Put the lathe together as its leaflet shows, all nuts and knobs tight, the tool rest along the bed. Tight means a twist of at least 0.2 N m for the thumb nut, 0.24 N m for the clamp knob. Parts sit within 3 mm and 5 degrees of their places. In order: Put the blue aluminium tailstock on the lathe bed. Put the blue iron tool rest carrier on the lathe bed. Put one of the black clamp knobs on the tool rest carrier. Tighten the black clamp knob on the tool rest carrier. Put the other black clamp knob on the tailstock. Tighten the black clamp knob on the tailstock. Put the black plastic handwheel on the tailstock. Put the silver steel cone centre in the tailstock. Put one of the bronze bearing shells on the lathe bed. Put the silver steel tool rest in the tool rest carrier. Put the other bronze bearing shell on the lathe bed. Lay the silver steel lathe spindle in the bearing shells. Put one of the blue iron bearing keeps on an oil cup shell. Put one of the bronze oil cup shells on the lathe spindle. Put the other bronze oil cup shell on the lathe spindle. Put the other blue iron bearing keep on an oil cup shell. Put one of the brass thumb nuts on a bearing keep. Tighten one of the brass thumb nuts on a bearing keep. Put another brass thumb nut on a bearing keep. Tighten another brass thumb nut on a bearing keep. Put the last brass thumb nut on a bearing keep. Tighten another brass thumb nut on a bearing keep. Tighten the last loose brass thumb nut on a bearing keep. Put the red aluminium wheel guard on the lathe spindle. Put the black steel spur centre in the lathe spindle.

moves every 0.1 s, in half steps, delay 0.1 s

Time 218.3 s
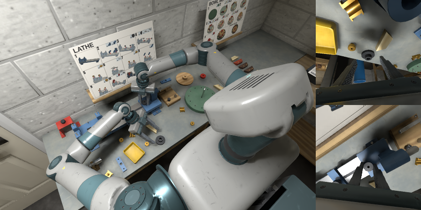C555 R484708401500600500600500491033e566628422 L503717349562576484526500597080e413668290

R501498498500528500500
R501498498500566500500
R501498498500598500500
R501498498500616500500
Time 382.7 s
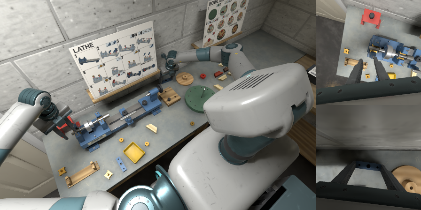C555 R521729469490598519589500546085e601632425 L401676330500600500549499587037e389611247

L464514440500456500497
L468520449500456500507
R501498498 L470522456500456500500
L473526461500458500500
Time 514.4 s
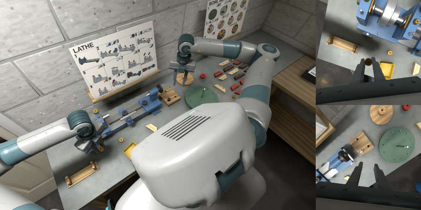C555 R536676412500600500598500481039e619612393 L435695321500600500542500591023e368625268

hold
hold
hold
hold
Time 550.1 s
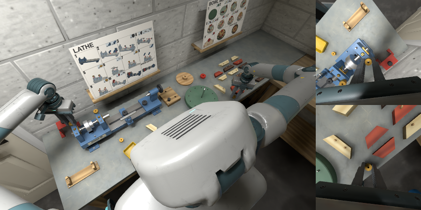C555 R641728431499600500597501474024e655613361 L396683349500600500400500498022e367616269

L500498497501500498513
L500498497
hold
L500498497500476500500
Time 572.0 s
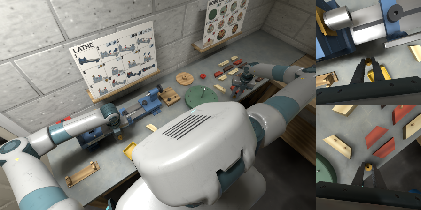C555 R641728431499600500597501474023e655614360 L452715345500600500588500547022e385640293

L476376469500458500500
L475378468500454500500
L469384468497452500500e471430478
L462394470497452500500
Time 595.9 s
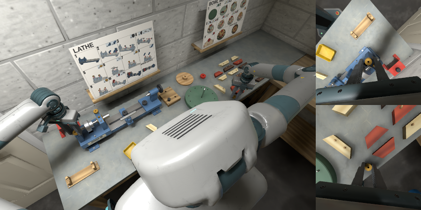C555 R641728431499600500597501474023e655613361 L405683336500600500400500503035e365615261

L500498497500396500500
L501498496500372500500
L501498496500364500500
L501500496500362500500e502502504
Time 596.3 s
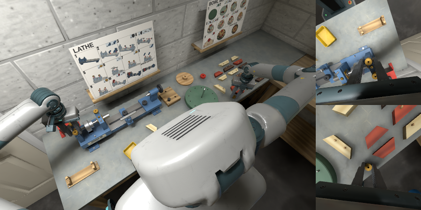C555 R641728431499600500597501474023e655614360 L405683336500600500409500458035e365615261

L498500496500362500500
L497498497499362502500
L498498496499362502500
L500498497499362502500e500502503
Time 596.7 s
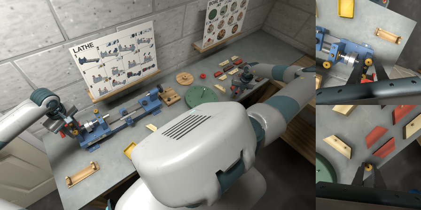C555 R641728431499600500597501474023e655613361 L405683336501600500466500406035e365616261

L500498497500362500500
L500498497500362500500
L500498497500362500500
L500498497499362502500e500500503
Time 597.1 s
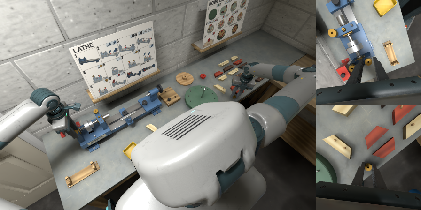C555 R641728431499600500597501474023e655613361 L405683336501600500543499410035e365616261

L500500497499360502500
L500500497499360502500
L500500497500362500500
L500498497500362500500e502502504
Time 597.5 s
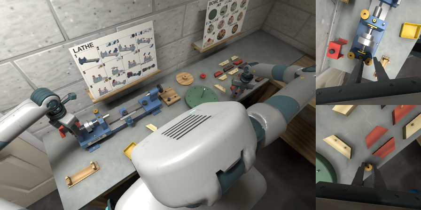C555 R641728431499600500597501474023e655613361 L405683336500600499594500467035e365617261

L498498496500362500500
L498498496500362500500
L500498497500362500500
L500498497500362500500e500504503
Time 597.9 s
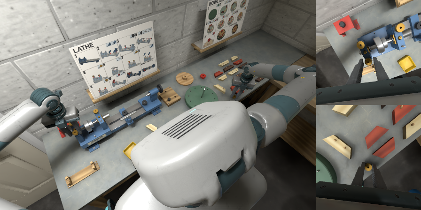C555 R641728431499600500597501474023e655613361 L405683336500600499590500544035e365617261

L500498497500362500500
L500498497500360500500
L500498497500360500500
L500500497500362500500e502502504
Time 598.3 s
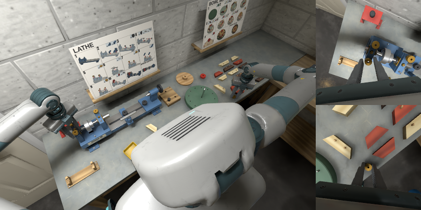C555 R641728431499600500597501474023e655614360 L405683336500600500533500595035e365618261

L500500497500378500500
L500500497500404500500
L500500497500438500500
L500500497500468500500
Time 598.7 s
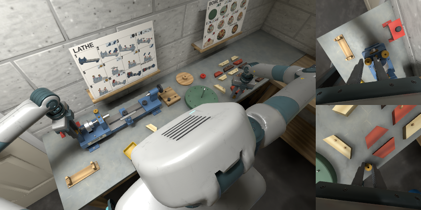C555 R641728431499600500597501474023e655614360 L405683336501600500463500593035e365619261

hold
L500500497500496500500
L500498497500500500465
L500498497500500500500
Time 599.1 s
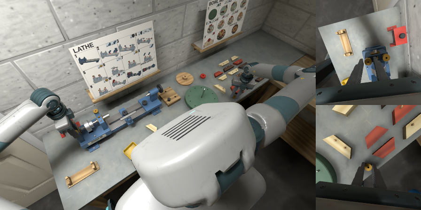C555 R641728431499600500597501474023e655614360 L405683336501600500450501587035e365619261

hold
hold
hold
hold
L500498497500544500500
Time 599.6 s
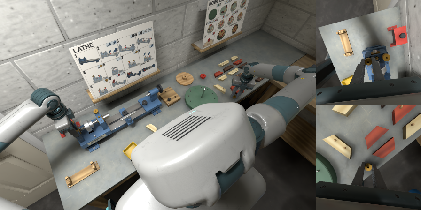C555 R641728431499600500597501474023e655614360 L405683336501600499450501586022e365619261

L500498497500590500500
L500498497501626498500e500494503
L500498497501638498500
L498498499501642498500
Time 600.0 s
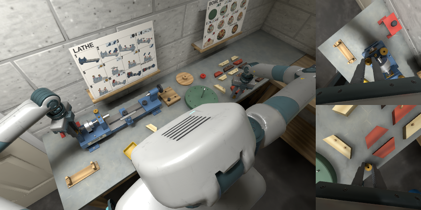C555 R641728431499600500597501474023e655614360 L405683336500600499496501600022e365619261

L498498499501642498500
L498498499501642498500e502494504
L498498499501642498500
L498498499501642498500
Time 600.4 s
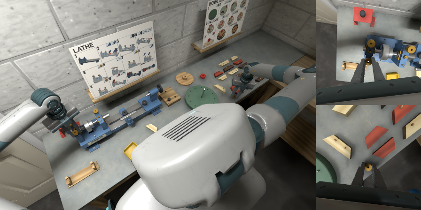C555 R641728431499600500597501474023e655614360 L405683336500600499569500572022e365618261

L500498500501642498500
L500498500501642498500e500494503
L500498500501642498500
L500498500501644498500
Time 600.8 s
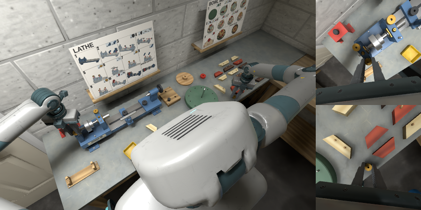C555 R641728431499600500597501474023e655613361 L405683336500600499600500500022e365617261

L500498500501644498500
L500498500503642497500
L500498500501642496500e500494503
Re499504502 L500498500500642497500
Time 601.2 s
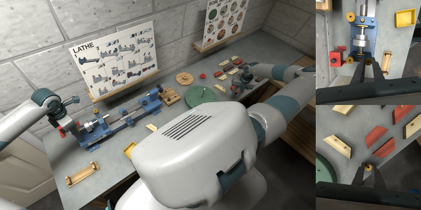C555 R641728431499600500597501474023e655613361 L405683336500600499569500427022e365617261

L501498498501642498500
L501498498501642498500
L501496498501642498500
L501496498501642498500
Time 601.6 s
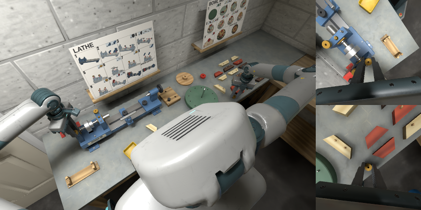C555 R641728431499600500597501474023e655613361 L404683336500600499495499400022e365615261

L501496498501642498500
L501496498501644498500
L501496498500644497500e500494503
L501496498500644497500
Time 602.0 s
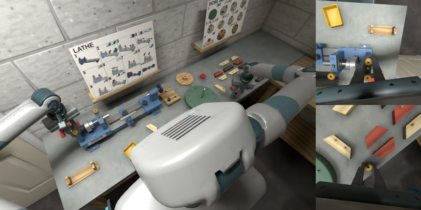C555 R641728431499600500597501474023e655613361 L405683336499600500424499435022e365616261

L500496497500634497500
L500496497501596498500
L500494497501554498500
hold
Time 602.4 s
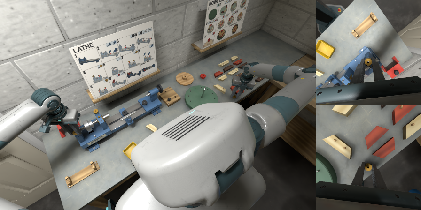C555 R641728431499600500597501474023e655614360 L405683336500600499400500498022e365615261

hold
hold
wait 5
L500492497501500498514
L500492497501500498513
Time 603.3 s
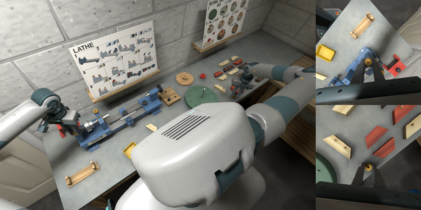C555 R641728431499600500597501474023e655614360 L405683336500600499400500504022e365615261

hold
hold
L500502497500476500500
L500502497500434500500
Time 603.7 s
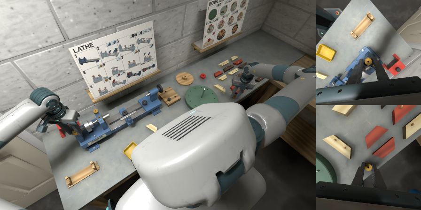C555 R641728431499600500597501474023e655614360 L405682336500600500400500503035e365615261

L500500497499394502500e500498503
L501498496499372502500
L501498496500364500500
L500500497500362500500
